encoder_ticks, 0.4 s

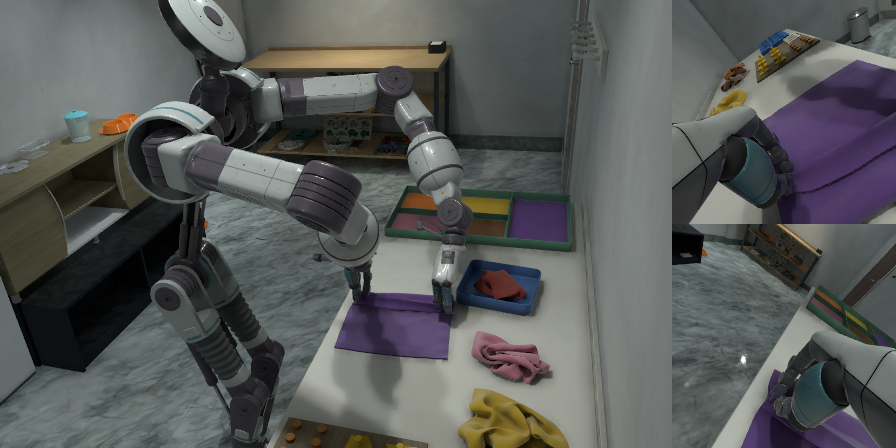R joints 110 32 -139 124 35 -16 39, 414 4 37, 0 0 -100, 6 100 0, 0, tips 23 51 151, 31 71 154, 6 68 152. L joints 107 23 -130 87 -37 25 108, 655 -27 37, 0 -2 -100, 5 100 -2, 0, tips 22 -49 152, 29 -70 154, 6 -69 153. Torso joints 530. Base. Camera 716 -1452 1024, -21 87 -45, 98 20 -7
3302,2411,470,3459,2443,1866,2488,0,23,51,151,31,71,154,6,68,152,3264,2314,570,3036,1632,2337,3278,0,22,-49,152,29,-70,154,6,-69,153,530,0,0,2048

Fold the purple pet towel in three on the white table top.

3300,2412,471,3459,2441,1864,2488,55,21,18,153,30,94,154,6,92,154,3264,2314,570,3036,1631,2337,3278,53,22,-22,154,30,-94,154,6,-94,154,530,0,0,2048
